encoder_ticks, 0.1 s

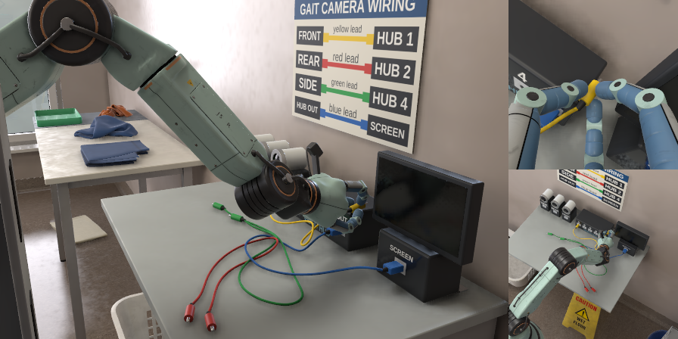R joints 21 43 90 -56 -42 131, 733 -141 102, 91 24 -34, 23 -97 -7, 12, tips 0 -15 146, 10 5 145, -12 8 146. Torso joints 287. Base. Camera 166 -791 427, 45 84 -29, 88 -47 0
2286,2538,3069,1411,1566,3540,12,0,-15,146,10,5,145,-12,8,146,287,0,0,2048

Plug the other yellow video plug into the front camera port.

2284,2540,3070,1415,1566,3537,8,0,-13,145,10,5,144,-10,5,145,287,0,0,2048
